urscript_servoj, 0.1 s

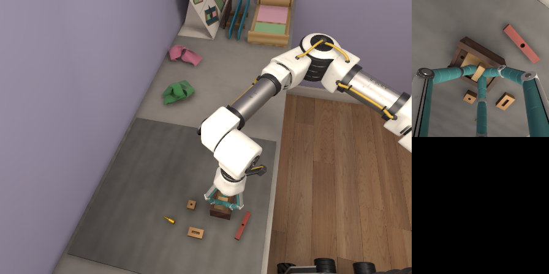R joints 105 45 -99 99 -91 87 152, 560 -172 63, 11 -7 -99, 15 99 -5, 7, tips 0 -13 199, 5 7 198, -5 6 197. Torso joints 282. Camera 548 173 846, 9 -59 -80, -99 -11 -3
servoj([1.8352, 0.7865, -1.7199, 1.7236, -1.5878, 1.5180, 2.6512])
rq_move(245)
set_thumb([0.000, -0.013, 0.199])
set_index([0.005, 0.007, 0.198])
set_middle([-0.005, 0.006, 0.197])
set_torso([0.282])

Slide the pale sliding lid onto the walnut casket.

servoj([1.8338, 0.7797, -1.7192, 1.7196, -1.5875, 1.5173, 2.6541])
rq_move(255)
set_thumb([0.000, -0.001, 0.195])
set_index([-0.003, -0.002, 0.194])
set_middle([0.002, -0.002, 0.193])
